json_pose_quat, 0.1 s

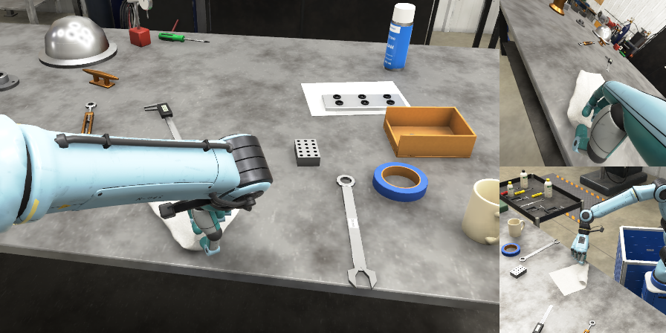R 470 -560 919, 0 0 -100, 98 -21 0, 8, tips 20 37 127, 21 74 129, 8 51 82, -12 48 74, -25 47 67. Camera -60 -275 1500, 66 -48 -58, -59 -81 0
{"arm": {"position": [0.470, -0.560, 0.919], "rotation": [0.001, -0.777, -0.630, 0.000], "gripper": 0.008, "thumb": [0.020, 0.037, 0.127], "index": [0.021, 0.074, 0.129], "middle": [0.008, 0.051, 0.082], "ring": [-0.012, 0.048, 0.074], "little": [-0.025, 0.047, 0.067]}}

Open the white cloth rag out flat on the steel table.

{"arm": {"position": [0.470, -0.560, 0.922], "gripper": 0.025, "thumb": [0.020, 0.026, 0.128], "index": [0.019, 0.087, 0.129], "middle": [0.008, 0.052, 0.087], "ring": [-0.012, 0.048, 0.077], "little": [-0.025, 0.047, 0.070]}}
